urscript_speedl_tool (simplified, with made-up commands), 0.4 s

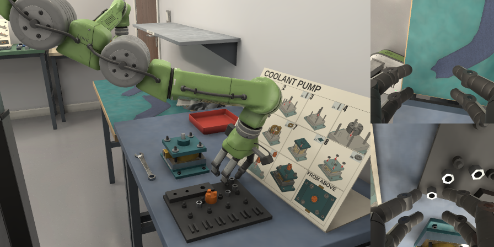R 110 449 739, -24 94 26, -74 0 -67, 27, tips 18 -21 146, 18 22 147, -18 21 147, -18 -21 146. L -280 311 1434, 0 100 0, 86 0 51, 55, tips 19 35 146, 18 -36 146, -18 -35 147, -18 35 146. Base. Camera 481, 0 38 93, 100 1 0

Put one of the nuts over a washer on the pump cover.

right: speedl(in_tool([-0.001, 0.002, -0.001, -0.01, 0.00, -0.02]), a=5)
right: rq_move(218)
right: set_thumb([0.000, 0.012, 0.000])
right: set_index([0.000, -0.013, 0.000])
right: set_middle([0.000, -0.011, 0.000])
right: set_ring([0.000, 0.012, -0.001])
left: speedl(in_tool([0.000, 0.000, 0.000, 0.00, 0.00, 0.00]), a=5)
left: rq_move(144)
left: set_thumb([0.000, 0.000, 0.000])
left: set_index([0.000, 0.000, 0.000])
left: set_middle([0.000, 0.000, 0.000])
left: set_ring([0.000, 0.000, 0.000])
set_base([0.000, 0.000, 0.000])
